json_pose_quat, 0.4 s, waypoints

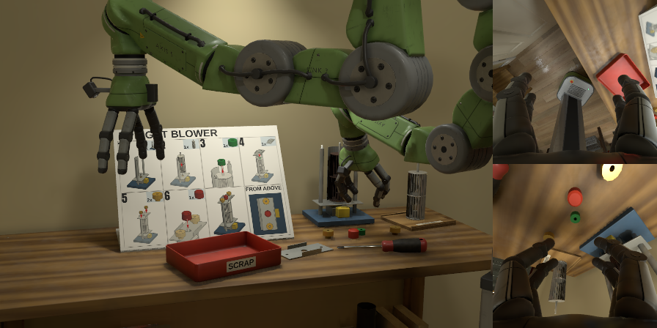R 445 -369 949, 5 -40 -91, 99 13 0, 59, tips 19 -38 146, 18 37 146, -18 36 146, -18 -37 146. L 516 280 1113, 0 0 -100, 45 -89 0, 126, tips 18 74 147, 18 -74 147, -18 -74 147, -18 74 147. Base. Camera -372 916 1298, 68 -71 -18, -72 -69 0
{"right": {"position": [0.445, -0.369, 0.949], "rotation": [0.155, 0.647, 0.734, -0.136], "gripper": 0.059, "thumb": [0.019, -0.038, 0.146], "index": [0.018, 0.037, 0.146], "middle": [-0.018, 0.036, 0.146], "ring": [-0.018, -0.037, 0.146]}, "left": {"position": [0.516, 0.280, 1.113], "rotation": [0.001, 0.973, 0.229, -0.002], "gripper": 0.126, "thumb": [0.018, 0.074, 0.147], "index": [0.018, -0.074, 0.147], "middle": [-0.018, -0.074, 0.147], "ring": [-0.018, 0.074, 0.147]}, "base": [0.000, 0.000, 0.000]}

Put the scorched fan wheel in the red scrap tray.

{"right": {"position": [0.466, -0.379, 1.071], "rotation": [0.071, 0.542, 0.836, -0.050], "gripper": 0.061, "index": [0.018, 0.038, 0.146], "middle": [-0.018, 0.038, 0.146], "ring": [-0.018, -0.038, 0.146]}, "left": {"rotation": [0.001, 0.973, 0.229, -0.001]}}
